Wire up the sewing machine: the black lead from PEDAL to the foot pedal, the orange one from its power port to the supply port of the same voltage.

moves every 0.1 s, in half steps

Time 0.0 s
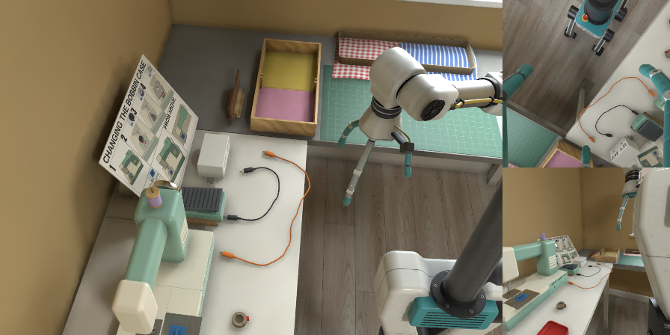C552 R567720417500600501400500506175t500404700i583548700m417548700e651681431

R497498497
E491502
E467506
E434512
E399519
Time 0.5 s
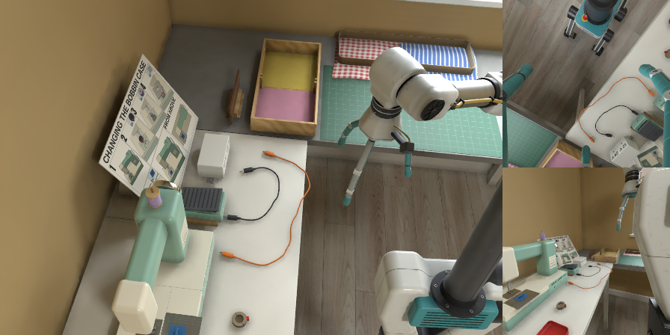C552 R567720417500600501400500506175t500404700i583548700m417548700e651681431

E374523
E362526
E365525
E384522
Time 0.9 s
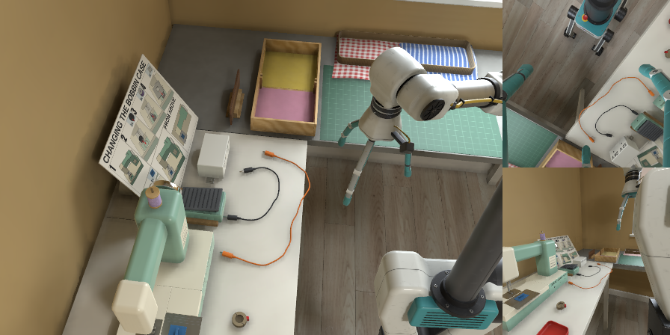C552 R567720417500600501400500506175t500404700i583548700m417548700e651681431

E417515
hold
hold
hold
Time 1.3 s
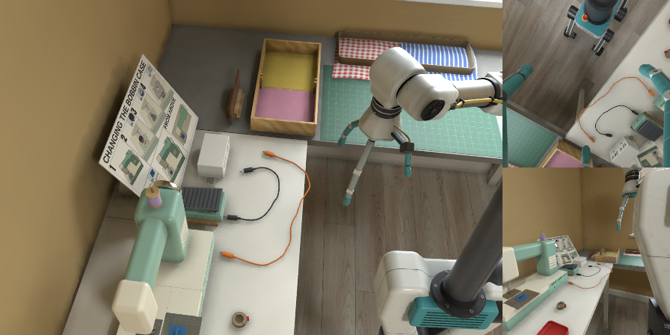C552 R567720417500600501400500506175t500404700i583548700m417548700e651681431

hold
hold
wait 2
B500499502
B501497508
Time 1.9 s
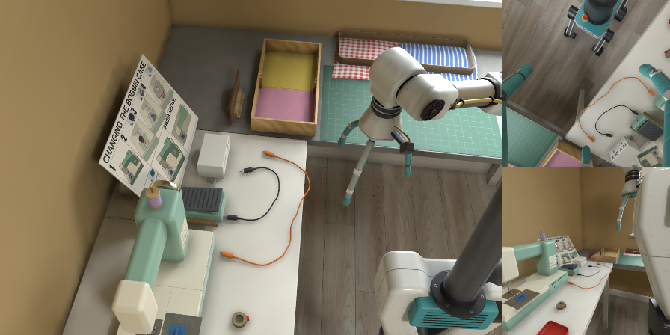C552 R567720417500600501400500506175t500404700i583548700m417548700e651681431

B502492517
B503487527
B504483537
B506479546
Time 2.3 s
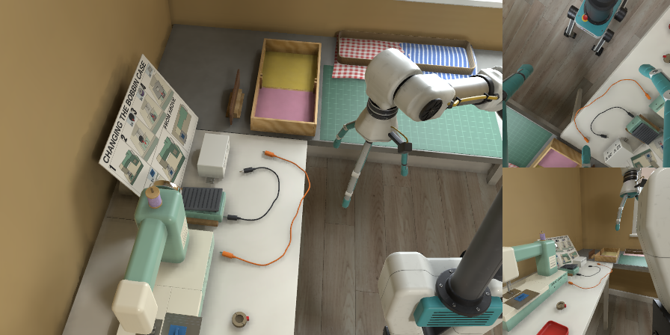C552 R565720416500600501400500499175t500404700i583548700m417548700e648681437

B507475554
B508472562
B509469569
B511467575
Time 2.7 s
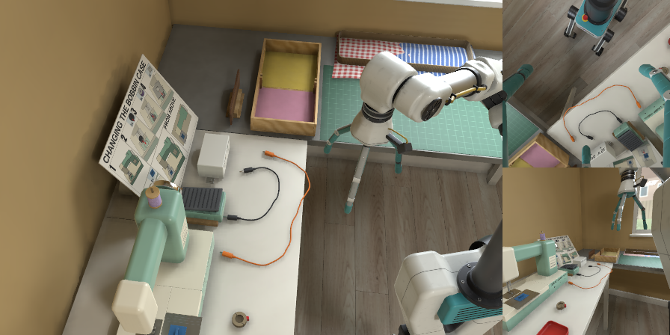C552 R562720413500600501402500482175t500404700i583548700m417548700e640681448

B512465579
B512463583
B512462585
B512462586
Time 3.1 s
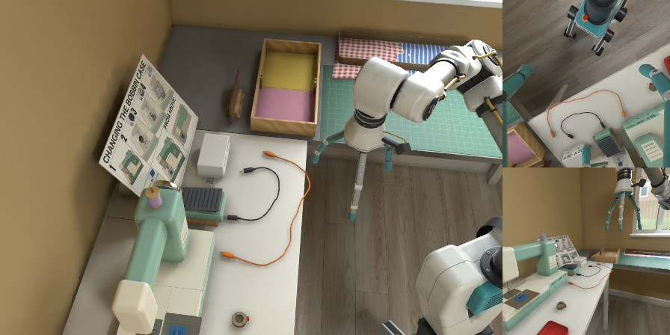C552 R558720410499600501409500460175t500404700i583548700m417548700e626681461

B512462586
B512462585
B512463583
B511465579
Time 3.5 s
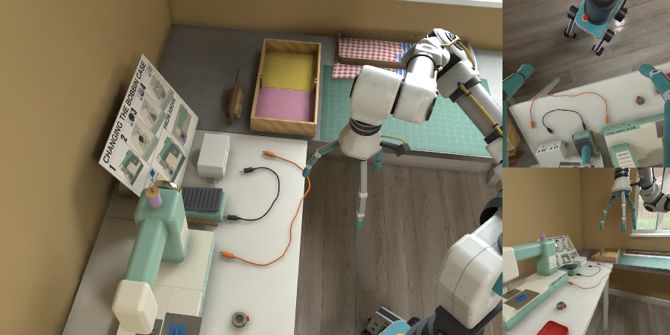C552 R555720405499600501421500439175t500404700i583548700m417548700e608681471

B510467574
B509469568
B508472561
B507476553
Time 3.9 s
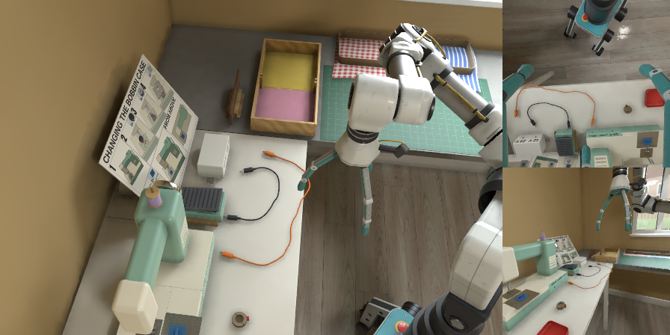C552 R554720400499600500434500424175t500404700i583548700m417548700e593681476

B506480545
B505484536
B503488527
B502493516
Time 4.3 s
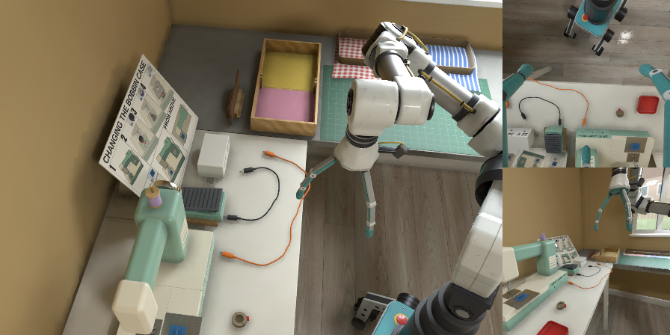C552 R553720398499600500442500418175t500404700i583548700m417548700e583681477

hold
hold
hold
hold
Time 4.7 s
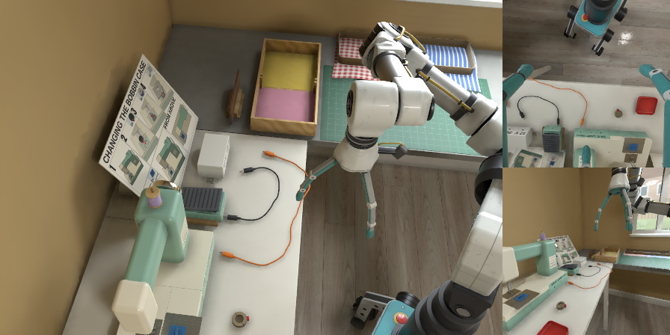C552 R553720397499600500444500417175t500404700i583548700m417548700e582681477

hold
R499502499501498501500
R490514498503488506500t500506500i495497500m505497500e505502509
R476532498504474510500t500512500i490494500m510494500e510496510
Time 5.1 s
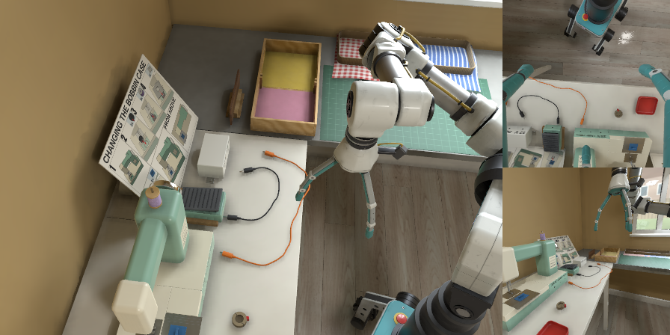C552 R552720397499600501444500417175t500404700i583548700m417548700e583681477

R460552499508458517500t500511500i490494500m510494500e514492515
R448566503511448523500t500511500i491495500m509495500e518488516
R440576504513440526500t500511500i490495500m510495500e515496516
R439578503516438526500t500511500i491495500m509495500e507514516
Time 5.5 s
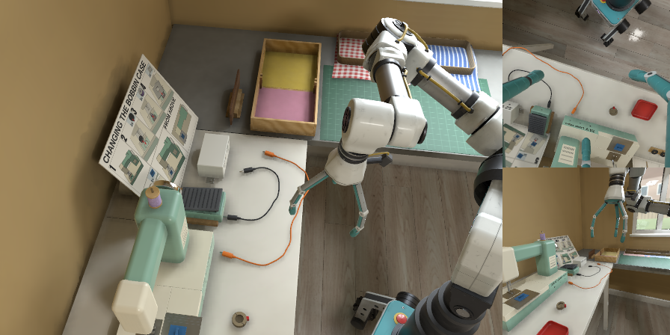C552 R544731398487599504469500405142t500423700i567539700m433539700e585679479

R439580500519438526500t500511500i491495500m509495500
R438582498522438526500t500511500i491494500m509494500
R436584500523440525500t500511500i491494500m509494500
R441586501526440525500t500511500i490494500m510494500
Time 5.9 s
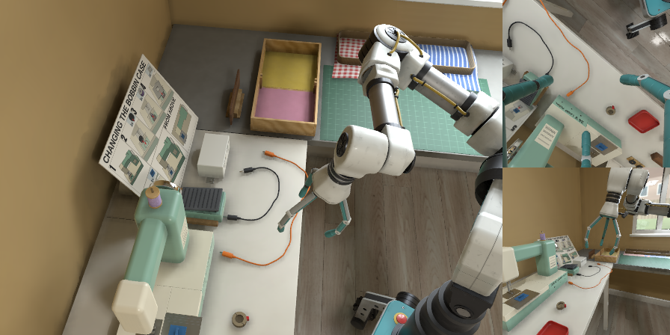C552 R532744399471595508504510401113t500438700i555531700m445531700e583686479

R442588503528440523500t500511500i490495500m510495500
R443588501530440524500t500511500i490495500m510495500
R442588503535442522500t500512500i490494500m510494500
R443586501538444522500t500512500i490494500m510494500e486550494
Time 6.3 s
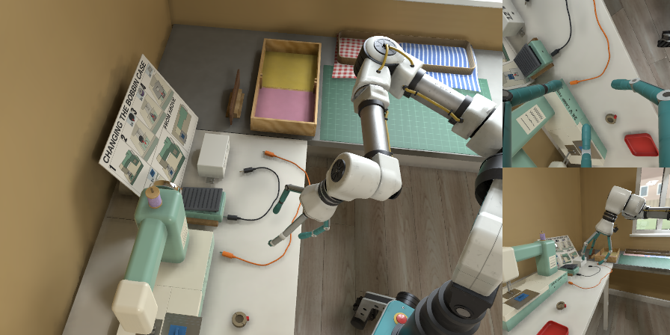C552 R521759401456589511535528411082t500454700i542524700m458524700e581694479

R445588503539446521500t500512500i490494500m510494500e487552495
R445590503539448521500t500512500i489494500m511494500e487548493
R445592505542448521500t500506500i490494500m510494500
R446590504543450520500t500505500i495497500m505497500
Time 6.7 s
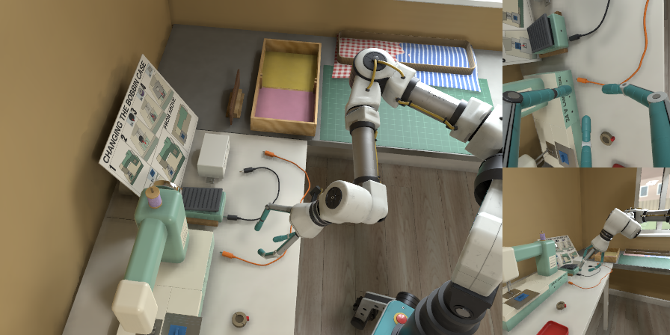C552 R511773402442580515554552434052t500469700i528516700m472516700e578701477

R449592507548452518500t500504499i497498499m503498499
R450590508548454518500t500510498i490494497m510494497
R457578507542460515500t500499500i499499500m501499500
R464562506536468512500t500497501
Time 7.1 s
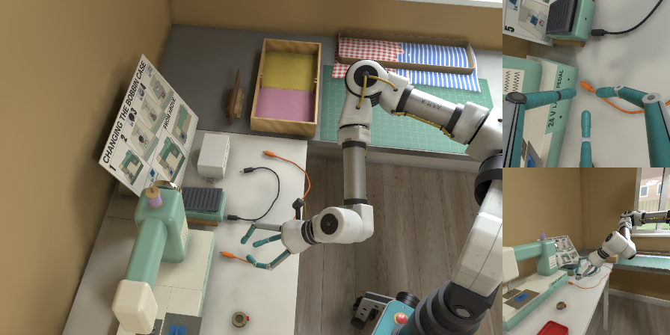C552 R502788404431570519562571467036t500475699i521512698m479512698e575706472

R476542504525478509500i504503501m496503501
R484528501517486506500
R493514498508492503500
hold
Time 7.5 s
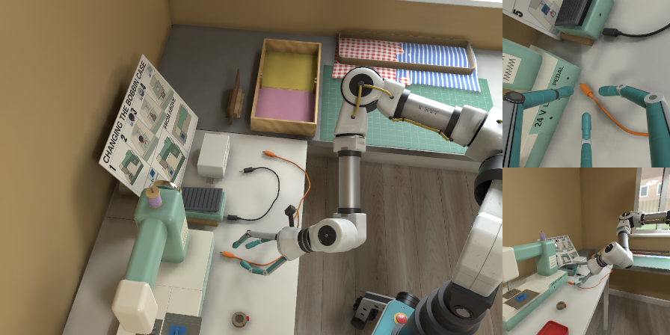C552 R498794405426564519562576482045t500471700i525515699m475515699e573708470

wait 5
R500496497
hold
hold
hold
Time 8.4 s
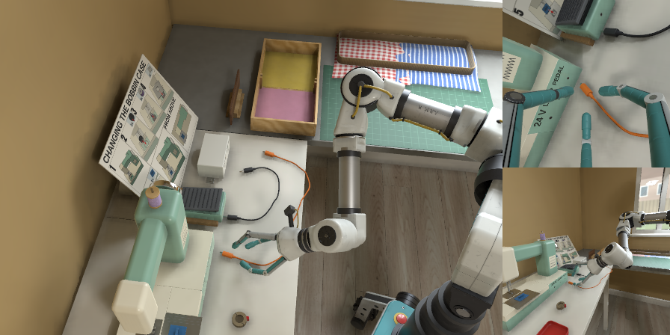C552 R498794405426564519562577483045t500471700i525515699m475515699e573708470

R487506498t500503500i498499500m502499500
R472514502t500508500i494496500m506496500
R460522505t500512500i490494500m510494500
R457526507t500506500i491495500m509495500
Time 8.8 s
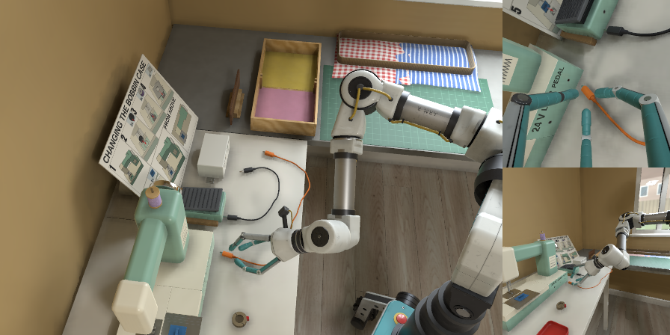C552 R494796406426564519562577482029t500480700i519511699m481511699e572709469

R463526507t500505500i496498500m504498500
R472526505t500503499i498499499m502499499
R483522502t500508498i494496498m506496498
R492518500t500502500i499499500m501499500
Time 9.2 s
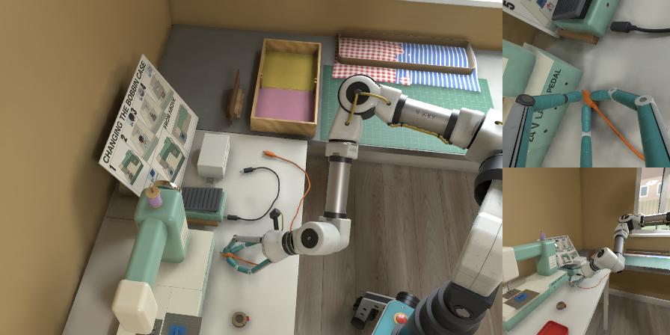C552 R489800407426564519562577483013t500489698i512506698m488506698e572712468

Rt500503499i495497499m505497499
Rt500496501i502502502m498502502
hold
Rt500500501
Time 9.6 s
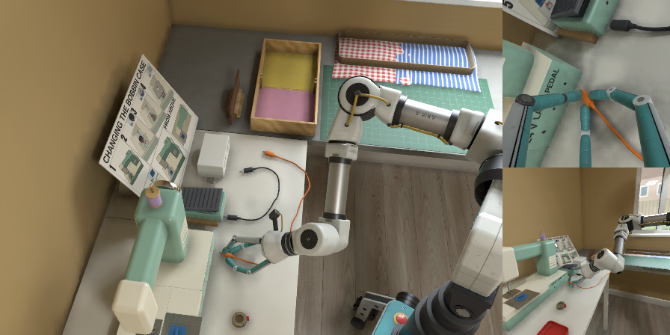C552 R488801407426564519562577483015t500485699i512505699m488505699e572713468

Rt500503499i497500499m503500499
Rt500506498i492497497m508497497
Rt500509497i487494495m513494495
Ri487495495m513495495
hold
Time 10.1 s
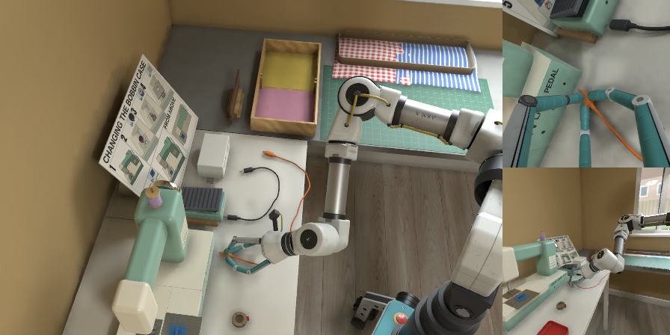C552 R488801407426564519562577483008t500491698i510504698m489504698e572713468

hold
Rm513496496
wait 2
R500492497t500504498i489497496m511497496
R500486494t500503499i490498497m510498497
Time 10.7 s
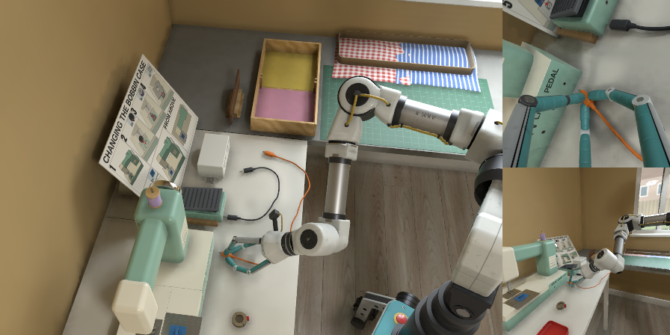C552 R488801407426564519562577483008t500492697i511504698m489504698e572713468

R501478480501494499500t500502499i491498497
R501476463501488499500t500501500m509498497
R500480439501480499500i491498498
R498486422500476500500t500501500e487488474
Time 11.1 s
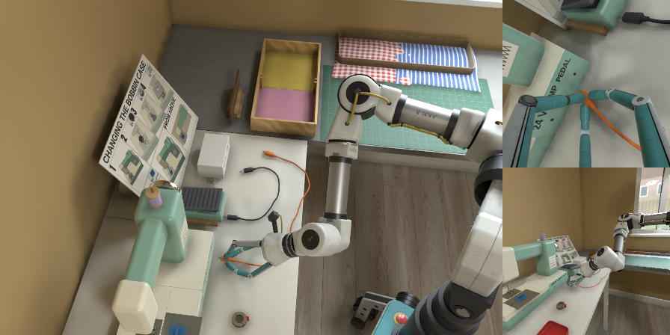C552 R488798402425565515563576486008t500491697i511504698m489504698e571710466

R498498422500476500500m509499497
R496508435500480500500t500501500
R497516459500484500500t500500499i490499497
R498516477t500499500
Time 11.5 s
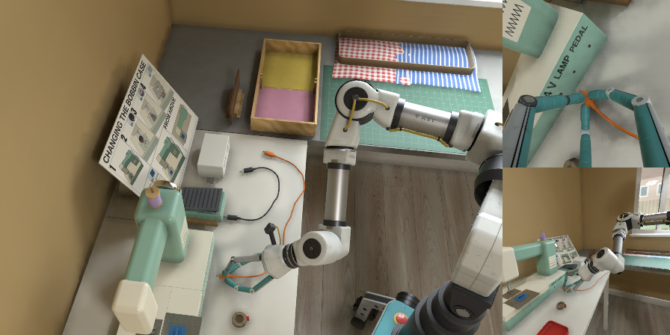C552 R487799390424565505565576495009t500491697i511504699m490505698e569710462

R499510490499494501500
Rt500501500i492498497m507497498
hold
Rm507498498
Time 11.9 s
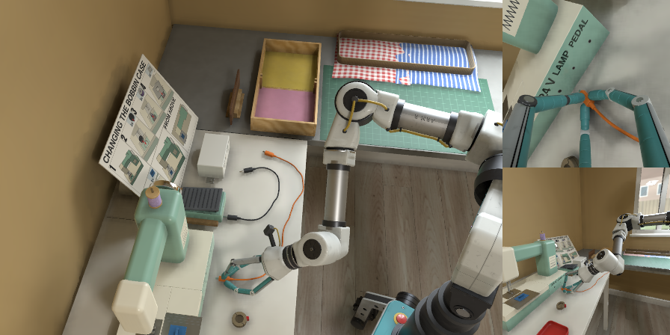C552 R487800389424564504564576495009t500491697i511504699m489504699e569712462

Ri493498498
hold
Ri496499499m504499499
R501498499t500499500i499500500m500499500
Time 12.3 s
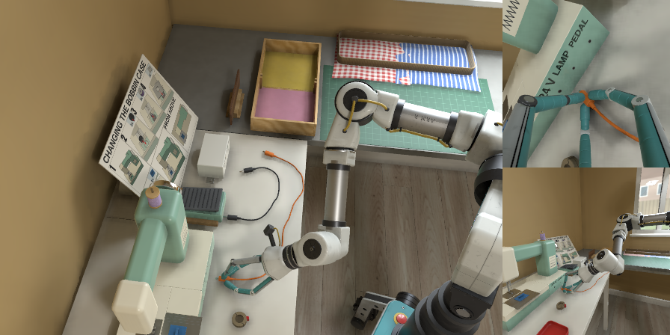C552 R487800389424564504564576495009t500491697i511504699m489504699e569712462

Ri501501500m499500500
Rt500498500m499501500
Ri501501500m499501500
R501498499
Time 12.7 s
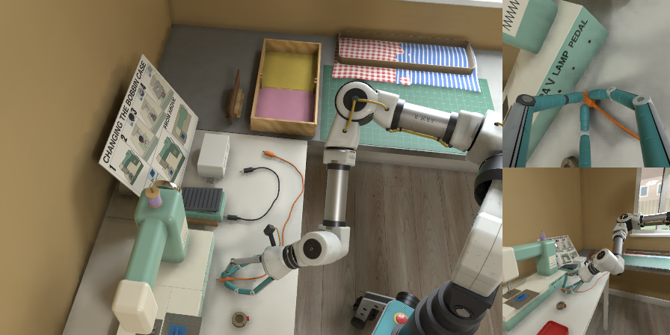C552 R487800390424564504564576495013t500489697i513505699m487505699e569712462

R501494499t500495501i504503500m496503500
R506488497t500492501i506505500m495505500
R511478497t500493501i504504500
R521470496t500490501i507505500m493505500
